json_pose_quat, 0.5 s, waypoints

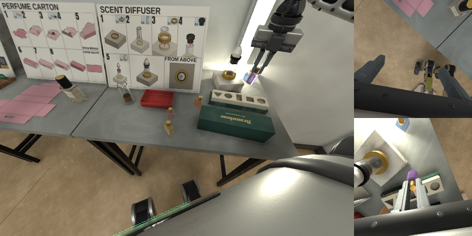R 394 -440 120, 0 -1 -100, -70 -71 0, 13. L 432 367 255, 0 0 -100, 0 -100 0, 110. Base. Head -20 52. Camera 111 -26 346, 58 -21 -78, -34 -94 0
{"right": {"position": [0.394, -0.440, 0.120], "rotation": [0.003, 0.926, -0.378, 0.001], "gripper": 0.013}, "left": {"position": [0.432, 0.367, 0.255], "rotation": [0.000, -1.000, 0.000, 0.000], "gripper": 0.110}, "base": [0.000, 0.000, 0.000], "head": [-0.348, 0.899]}

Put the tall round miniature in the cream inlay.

{"right": {"position": [0.380, -0.363, 0.120], "rotation": [0.000, 0.932, -0.362, 0.001], "gripper": 0.009}, "head": [-0.346, 0.899]}
